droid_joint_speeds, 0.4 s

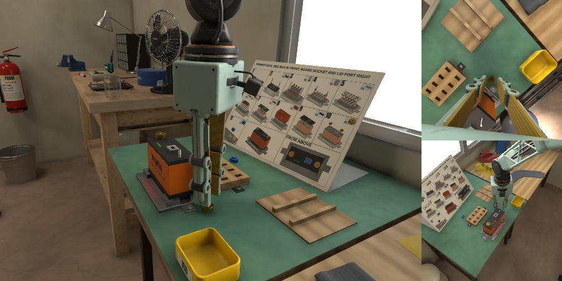R joints 21 52 88 0 40 -147, 849 -313 53, -1 0 -100, -80 -60 1, 35. Torso joints 155. Camera 620 -736 325, 46 82 -34, 88 -48 2

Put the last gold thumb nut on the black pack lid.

[0.01, 0.01, -0.01, 0.03, 0.01, -0.03, 0.80, 0.000]
